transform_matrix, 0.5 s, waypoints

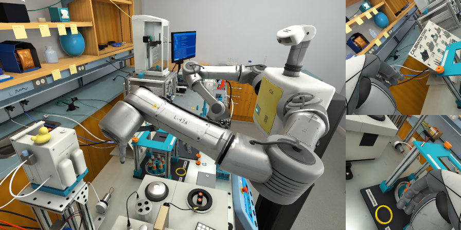R 446 77 151, 1 -1 -100, 94 33 1, 40, tips 14 22 134, 26 78 135, 7 78 135, -11 44 71. L 726 335 351, 13 -23 -96, -50 83 -26, 104, tips 9 10 133, 25 -112 135, 6 -113 135, -11 -113 131. Base. Camera 528 829 731, 4 -89 -46, -100 -6 3
right matrix: -0.332 0.943 0.013 0.446 0.943 0.332 -0.008 0.077 -0.012 0.010 -1.000 0.151; gripper: 0.040; thumb: 0.014 0.022 0.134; index: 0.026 0.078 0.135; middle: 0.007 0.078 0.135; ring: -0.011 0.044 0.071
left matrix: -0.859 -0.495 0.131 0.726 -0.512 0.828 -0.228 0.335 0.005 -0.263 -0.965 0.351; gripper: 0.104; thumb: 0.009 0.010 0.133; index: 0.025 -0.112 0.135; middle: 0.006 -0.113 0.135; ring: -0.011 -0.113 0.131
base: 0.000 0.000 0.000

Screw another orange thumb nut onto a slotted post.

right matrix: -0.642 0.767 0.002 0.410 0.767 0.642 -0.002 0.015 -0.003 0.000 -1.000 0.055; thumb: 0.014 0.023 0.134; index: 0.026 0.077 0.135; ring: -0.011 0.043 0.072
left matrix: -0.859 -0.496 0.131 0.726 -0.513 0.828 -0.229 0.335 0.005 -0.264 -0.965 0.351
